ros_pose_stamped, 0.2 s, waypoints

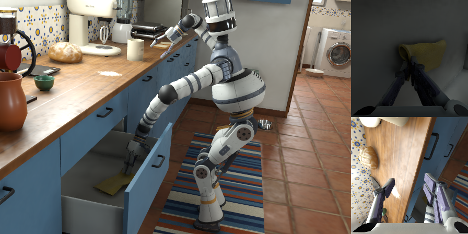R 415 -26 1021, 65 17 -74, -72 -19 -67, 70. L 411 425 496, 17 49 -86, 29 81 52, 5. Camera -55 1882 1363, 16 -92 -35, -97 -20 9
right_pose: {position: {x: 0.4154, y: -0.0256, z: 1.0209}, orientation: {x: -0.739, y: 0.569, z: -0.219, w: 0.286}}
right_gripper: {position: 0.0703}
left_pose: {position: {x: 0.4115, y: 0.4250, z: 0.4961}, orientation: {x: 0.164, y: 0.949, z: 0.265, w: 0.044}}
left_gripper: {position: 0.0048}

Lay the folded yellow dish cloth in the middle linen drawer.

right_pose: {position: {x: 0.4155, y: -0.0257, z: 1.0210}, orientation: {x: -0.739, y: 0.569, z: -0.218, w: 0.287}}
left_pose: {position: {x: 0.4114, y: 0.4158, z: 0.4867}, orientation: {x: 0.150, y: 0.954, z: 0.256, w: 0.040}}
left_gripper: {position: 0.0015}
